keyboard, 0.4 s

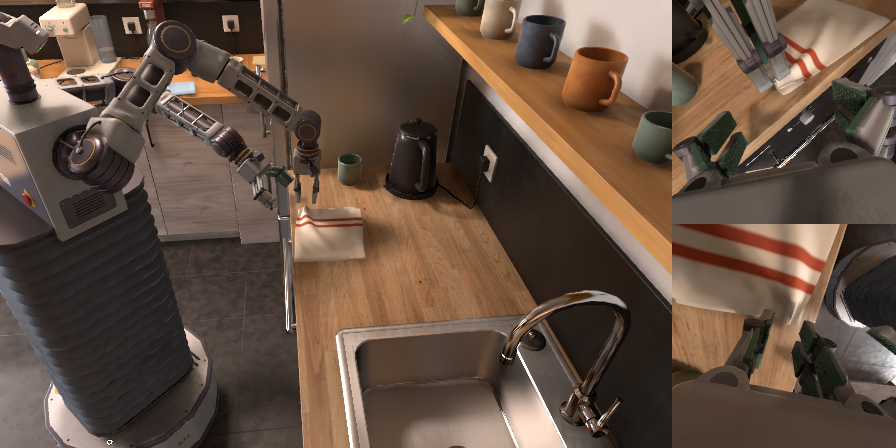R -85 838 1241, -5 100 0, -100 -5 0, 36. L -166 848 1259, 72 62 -30, -38 0 -93, 112. Camera 898, 1 61 79, 100 -1 0

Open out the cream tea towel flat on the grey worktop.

R> a3 f12 s1 l1 x12
